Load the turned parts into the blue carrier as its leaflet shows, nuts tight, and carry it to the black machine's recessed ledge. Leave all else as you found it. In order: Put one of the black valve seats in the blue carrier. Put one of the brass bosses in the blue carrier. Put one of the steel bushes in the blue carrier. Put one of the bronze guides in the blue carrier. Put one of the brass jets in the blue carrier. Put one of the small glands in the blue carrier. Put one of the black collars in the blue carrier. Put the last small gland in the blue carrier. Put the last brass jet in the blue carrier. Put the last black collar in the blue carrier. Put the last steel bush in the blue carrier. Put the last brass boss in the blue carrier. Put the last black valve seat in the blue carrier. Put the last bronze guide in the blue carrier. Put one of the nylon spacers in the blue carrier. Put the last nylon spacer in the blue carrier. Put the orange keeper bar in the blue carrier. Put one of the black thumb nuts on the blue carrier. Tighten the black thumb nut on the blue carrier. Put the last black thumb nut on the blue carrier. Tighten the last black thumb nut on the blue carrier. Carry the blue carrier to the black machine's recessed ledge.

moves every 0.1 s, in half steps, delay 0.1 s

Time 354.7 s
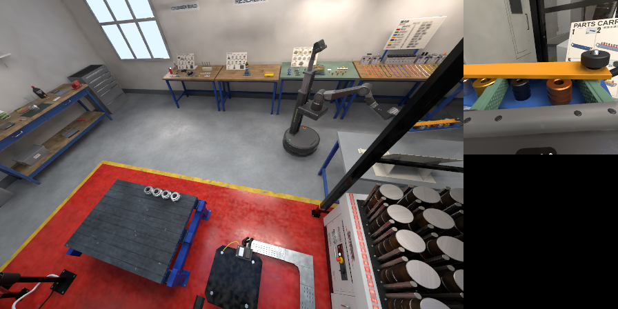C550 R894780524527497404404501473099e811739630

R524450491491498465500
R518454491490496467500
R513456489
R504458492
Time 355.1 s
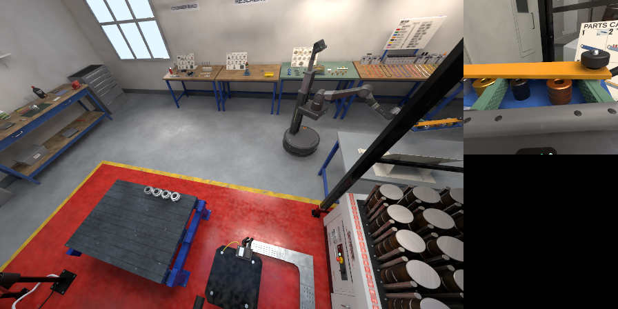C550 R899779523530497405405501470099e813744629

hold
hold
hold
hold
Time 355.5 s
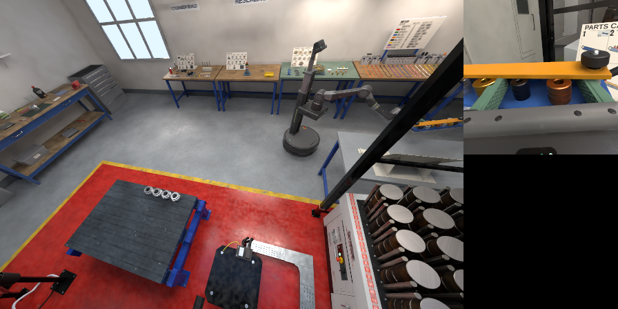C550 R900779522530496405405501470099e814745629

hold
hold
R495496504500500500503
R496492506
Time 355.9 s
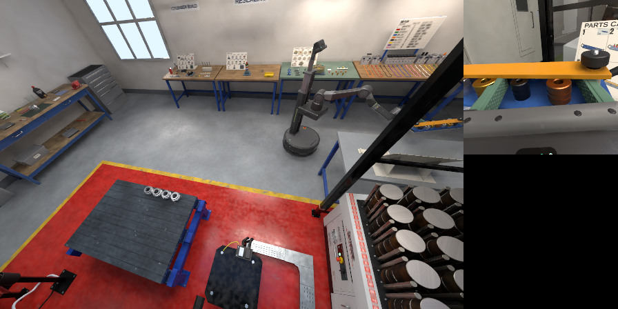C550 R900780522530499404404498470099e814745629

hold
hold
R496442495490504461504
R496458499491502465504
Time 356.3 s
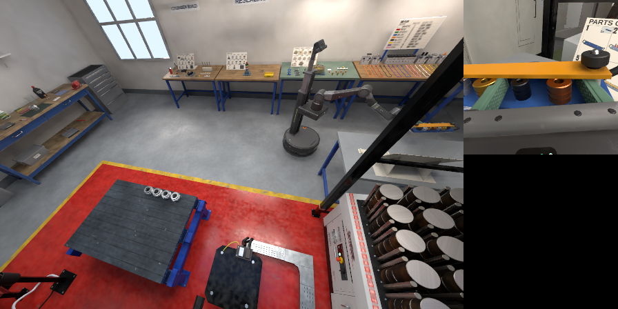C550 R900783522531504405406488469098e814744630

R499468498494502466505
R501462496494502466505
R499456498493500469505
R499458498492502467505
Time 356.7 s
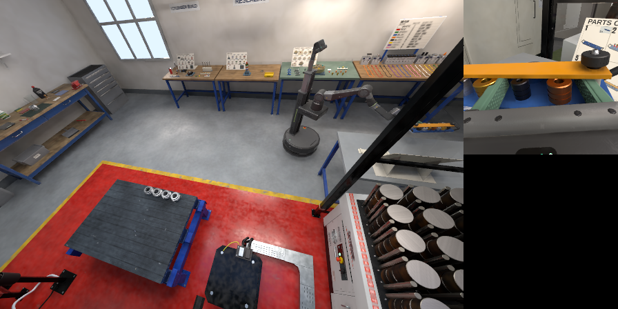C550 R900784523531504405406488469097e814744629

R501458496493502464505
R501458496493502464505
R499460496494502466505
R497462499494502466505
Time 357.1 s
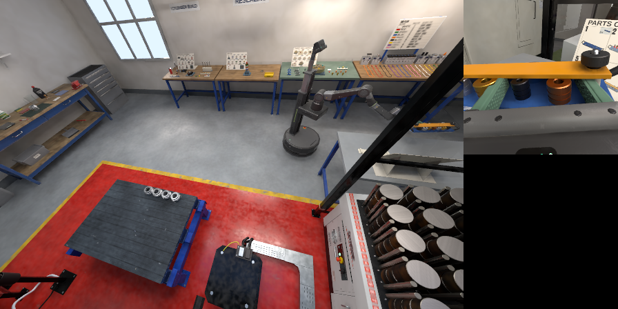C550 R900783523531504405406487468097e814744630

R497460497493504464505
R499458498493502464505
R497458499494502466505
R498460501494502466505
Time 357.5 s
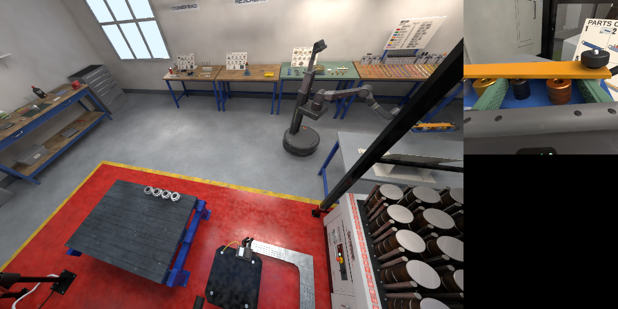C550 R900784523531504405406488469097e814744629

R499460498492502467505
R499460498494502466505
R497460499494502466505
R498458501491500469505
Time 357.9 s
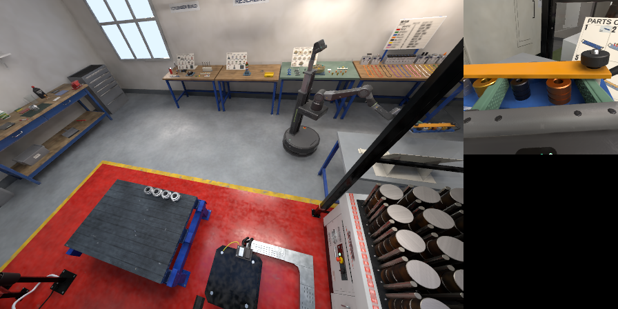C550 R900784522531504405406489469097e814744629

R498460501493500469505
R499460498494502466505
R497458499492502467505
R498460501493500469505
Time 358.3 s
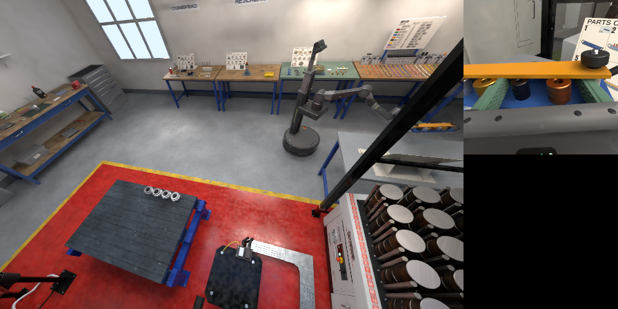C550 R900784522531504405406489469097e814744629

R499460498494502466505
R501456497491500469505
R500460500491500469505
R497460499492502467505
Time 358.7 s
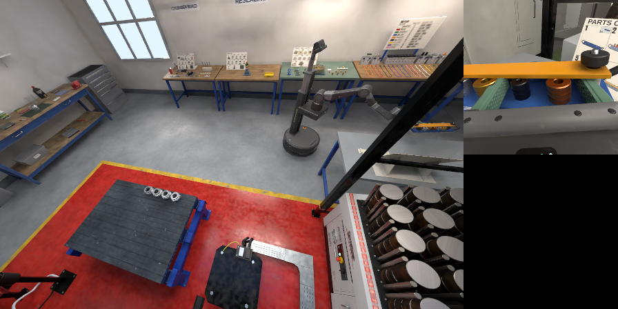C550 R900784523531504405406488468097e814744630

R499458496492502467505
R496458501493500469505
R498462501495500468505
R499460498493502464505
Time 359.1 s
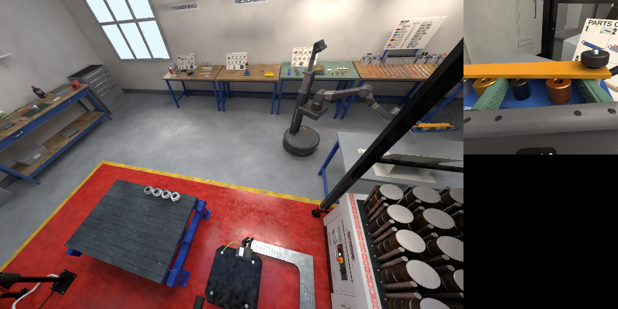C550 R900784523532504405406487468097e813744629

R499460496493504464505
R499460496493504464505
R499458498491504465505
R499458498492502467505
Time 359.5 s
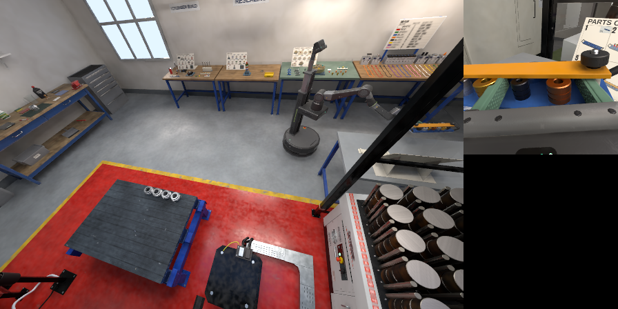C550 R900784523531504405406489469097e814744629

R500460500493500469505
R499460498493500469505
R499460498492502467505
R499460498493502464505
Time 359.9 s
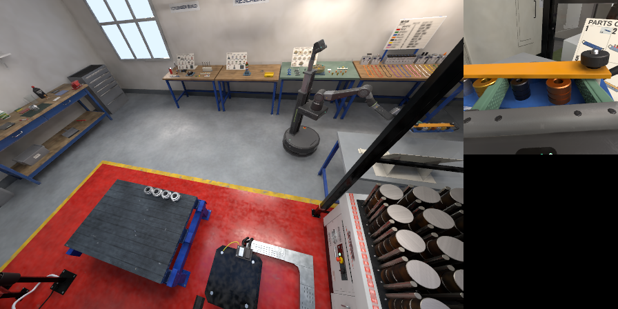C550 R900784523531504405406487468097e814744629

R499460498493502464505
R497460499494502466505
R497460499494502466505
R499460498492502467505
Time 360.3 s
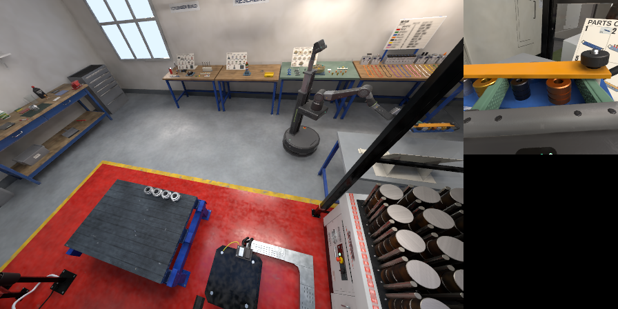C550 R900784523531504405406488468097e814744629

R499460498492502467505
R499460498494502466505
R499460498494502466505
R499458498492502467505
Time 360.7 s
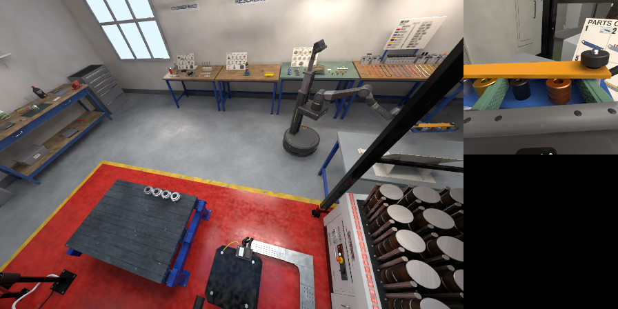C550 R900784523531504405406488468097e814744630

R499460498492502467505
R499462498494502466505
R497460499494502466505
R499458498492502467505
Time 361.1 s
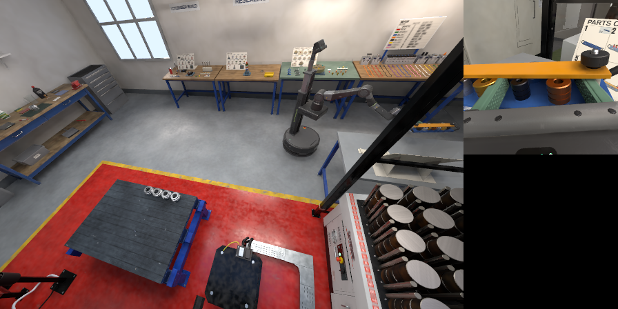C550 R900784523531504405406488469097e814744630

R499460498492502467505
R499462498494502466505
R497460499494502466505
R499458498493500464505
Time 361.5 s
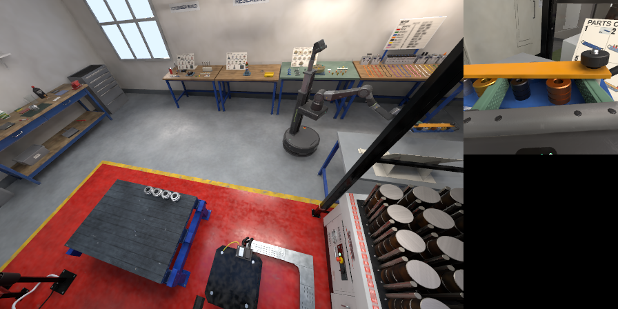C550 R900784523531504405406487469097e814744630

R499460498492502467505
R500460500492502467505
R497464499494502466505
R499460498494500466505
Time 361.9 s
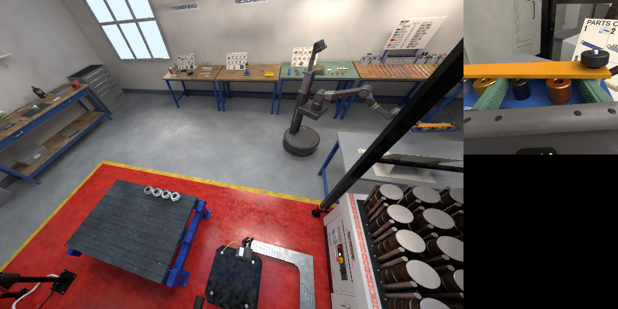C550 R900784523531504405406488469097e814744630

R497460499494500466505
R499460498492502467505
R499460498492502467505
R499462498494502466505
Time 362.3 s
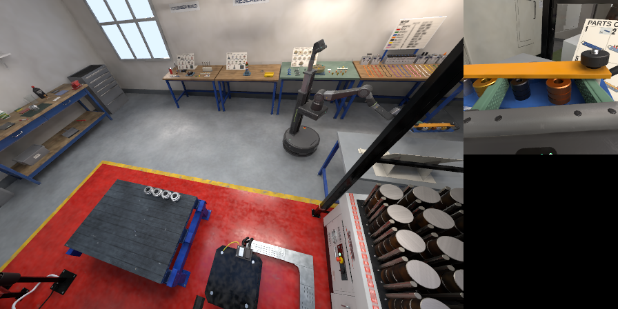C550 R900783523531504405406488469097e814744629

R497460499494502466505
R497460499492502467505
R499460498492502467505
R499462498494502466505
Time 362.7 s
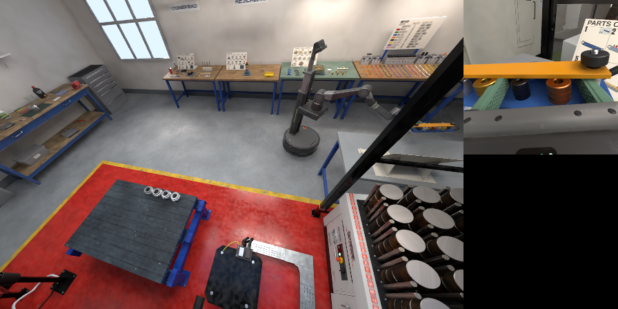C550 R900783523531503405406488469097e814744629

R499460498494502466505
R500460500492502467505
R500460500492500467505
R499462498494500466505
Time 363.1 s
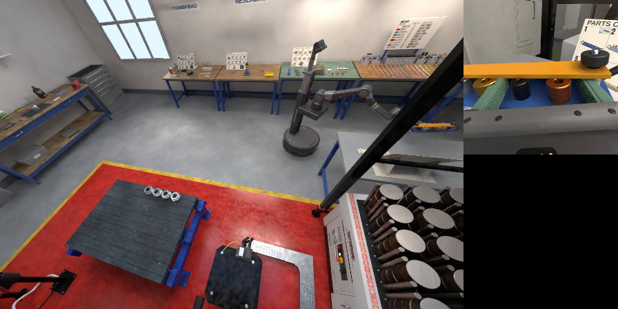C550 R900783523531503405406488469097e814744630

R497460497494502466505
R497460497494502466505
R499460498494502466505
R500460500492502467505
